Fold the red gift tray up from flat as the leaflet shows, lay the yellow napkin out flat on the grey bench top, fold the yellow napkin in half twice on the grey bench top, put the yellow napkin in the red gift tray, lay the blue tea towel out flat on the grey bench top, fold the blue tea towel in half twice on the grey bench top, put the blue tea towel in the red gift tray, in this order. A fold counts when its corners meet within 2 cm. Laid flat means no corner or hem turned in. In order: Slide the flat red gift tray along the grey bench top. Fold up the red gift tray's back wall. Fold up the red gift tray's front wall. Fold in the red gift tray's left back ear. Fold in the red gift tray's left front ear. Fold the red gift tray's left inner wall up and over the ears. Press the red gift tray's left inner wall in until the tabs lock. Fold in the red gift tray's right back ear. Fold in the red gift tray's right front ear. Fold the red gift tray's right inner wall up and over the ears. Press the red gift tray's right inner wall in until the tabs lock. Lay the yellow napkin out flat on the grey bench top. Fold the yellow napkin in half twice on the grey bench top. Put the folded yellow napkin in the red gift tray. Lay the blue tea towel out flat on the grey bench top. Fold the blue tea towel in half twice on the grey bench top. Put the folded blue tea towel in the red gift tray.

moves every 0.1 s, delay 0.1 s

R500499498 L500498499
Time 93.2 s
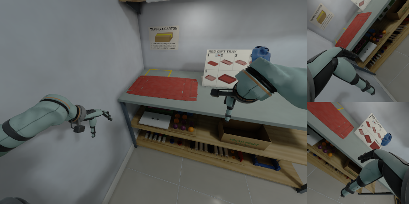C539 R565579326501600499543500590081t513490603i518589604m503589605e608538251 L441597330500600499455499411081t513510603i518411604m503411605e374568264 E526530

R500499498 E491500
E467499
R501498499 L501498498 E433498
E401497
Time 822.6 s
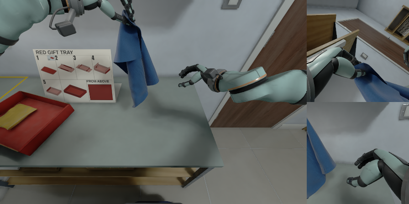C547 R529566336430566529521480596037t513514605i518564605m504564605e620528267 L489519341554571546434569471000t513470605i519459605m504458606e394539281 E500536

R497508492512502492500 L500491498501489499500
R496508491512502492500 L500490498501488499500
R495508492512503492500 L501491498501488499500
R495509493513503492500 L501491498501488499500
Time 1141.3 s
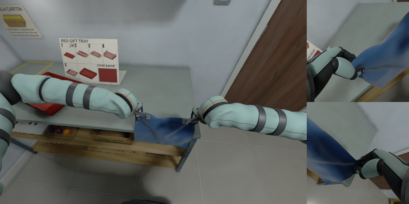C547 R544612317500600490513510599000t515548598i519562609m503549606e612563270 L485612327499599490486490402000t514464602i519453605m504454604e410543299 E508536

R502509515498500500500 L503510515498500500500
R502509515498500501500 L502510515497500500500
R502510514497500501500 L502509515497500501500
R502510514497500501500 L502509515497500501500
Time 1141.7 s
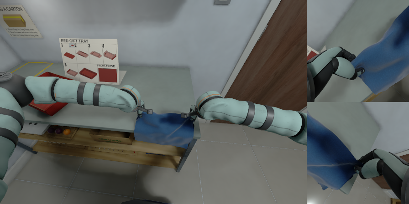C547 R545618325499599484513515598000t515548598i519562609m503549606e609566272 L486617335498599485486484402000t514464602i519453605m504454604e413547301 E508536

R502509514498500500500 L502509515498500500500
R502507514498500500500 L502508514498500500500
R502506514497500501500 L502506513497500500500
R502505513497500501500 L502504514497500500500
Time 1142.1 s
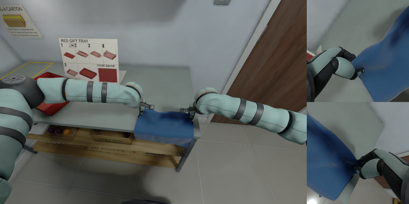C547 R546622332498598479513521597000t515548598i519562609m503549606e605568274 L487621342497598480486480403000t514464602i519453605m504454604e417550303 E508536

R502505513497500500500 L502504514497500500500
R502505513497500500500 L502504514497500500500
R502504514497500501500 L502504514497500501500
R502504514497500501500 L502504514497500501500
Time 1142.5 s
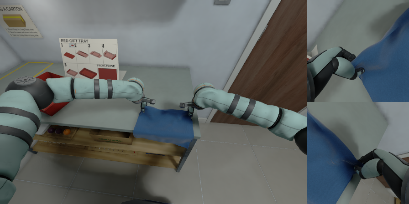C547 R547624337498597475513525596000t515548598i519562609m503548606e602569276 L488624347497597475486475404000t514464602i519453605m504454604e420552304 E508536

R502505514497500500500 L502505514497500500500
R502506514498500500500 L502505513497500500500
R501505513498500500500 L501505512497500500500
R500502507 L500502506
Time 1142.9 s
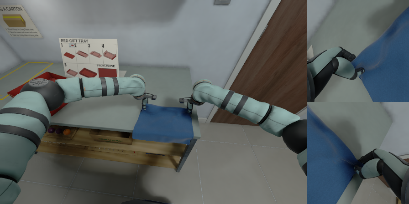C547 R548628344497595469512531594000t515548598i519562609m503548606e596571279 L489627354496595469486469406000t514464602i519453605m504454604e426555306 E508536

R500499501500500500500 L500499501
hold
L500498498
hold
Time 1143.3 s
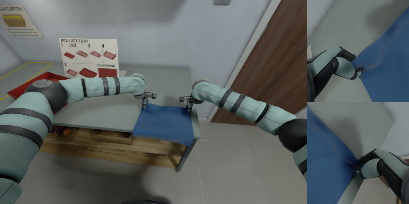C547 R548628345497595469512531594000t515548598i519562609m503548606e595571279 L489627355496595469486469406000t514464602i519453605m504454604e427556306 E508536

hold
hold
hold
hold
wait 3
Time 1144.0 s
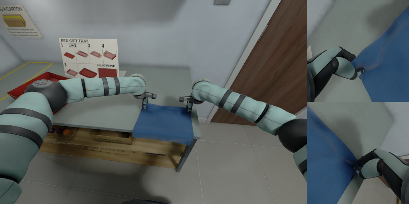C547 R548628345497595469512531594000t515548598i519562609m503548606e595571279 L489627355496595469486469406000t514464602i519453605m504454604e426556306 E508536

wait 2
R500499502499500500500 L500499502499500501500
R501500505498500500500 L501500505498500501500
R501500506498500500500 L501501507498500500500
R500500506498500501500 L501501506498500500500
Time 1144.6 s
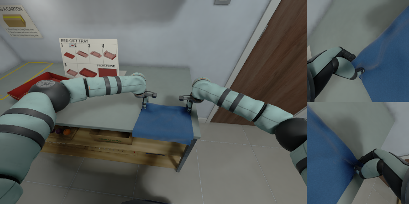C547 R548628346497594467512533594000t515548598i519562609m503548606e594571280 L489628356495594467486467407000t514464602i519453605m504454604e428556306 E508536

R501500506498500501500 L501500506498500500500
R501499506498500500500 L501500506
R500499506 L500500506499500500500
R501500506499500500500i499497500 L500500505498500500500
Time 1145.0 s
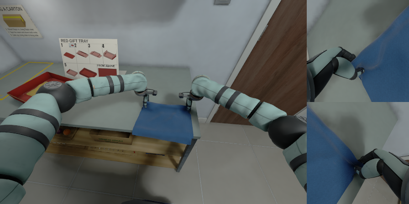C547 R548629350497593464512537592000t515548598i519562609m503548606e590571282 L490629360495593464486464408000t514464602i519453605m504454604e432558306 E508536

R501500503499500500500 L500499503
hold
hold
hold
hold
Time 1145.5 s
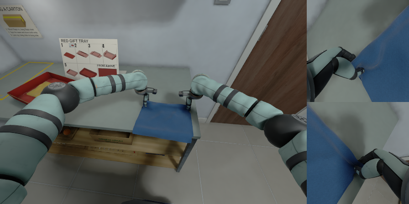C547 R548629351496593463512537592000t515548598i519560609m503548606e588571283 L490629361495593463486462408000t514464602i519453605m504454604e434559307 E508536

Rt497476507i499490496m501503498 Lt500491497i498508497m500501500
Rt497465507i499496495m501510498 Lt499504501i499496500m500492501
R500499499t497456505i499502494m501517498 L500498499500500501500t499519502i499484500m500482501
R500498499t499471501i500514498m500518500 Lt499525502i500480500
Rt500490500i500513501m500511501 L500498498500500500500i500483500m500485500
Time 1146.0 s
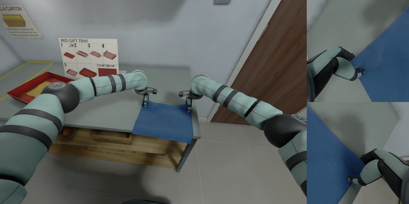C547 R548629351496593463512538592033t512513605i518557603m504560604e588571283 L490629361494593463486462408016t513473604i518445605m503443605e434559306 E508536

Rt500502500
Lm500496500
hold
hold
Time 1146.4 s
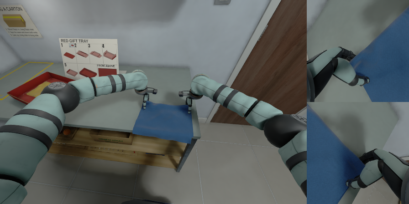C547 R549629351496593463512537592044t512511605i518567605m504567605e588571283 L490629361495593462486462409045t513489605i518432605m503432605e434559307 E508536

hold
Ri500502501
hold
R500498498
L500498499
R500498499i500502500 L500497499
R500497500 L500496500
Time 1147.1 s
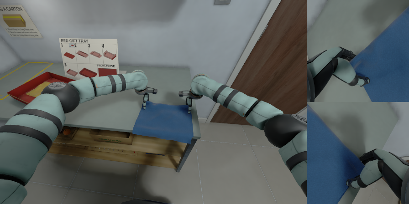C547 R549629351496593463512537592044t512511605i518567606m504568605e588571283 L490629361495593462486462409045t513489605i518432605m503432605e434559307 E508536

R500496500i500502500 L500496500
R500495500i500500499 L500496500
R500493500i500499500 L500494500
R500491501501500500500i500499500 L501491501501500500500
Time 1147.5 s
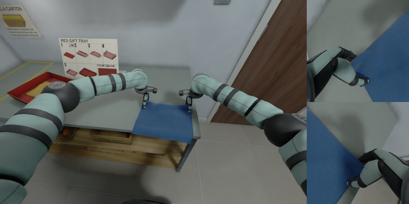C547 R549628352497593463512537592045t512511605i518568605m504568605e588570283 L490628361495593462486462409045t513489605i518432605m503432605e434558307 E508536

R501489502 L501490502502500500500
R501489502501500500500 L500490502
R500489502502500500500 L500489502501500500500
R500489502 L500489503502500500500
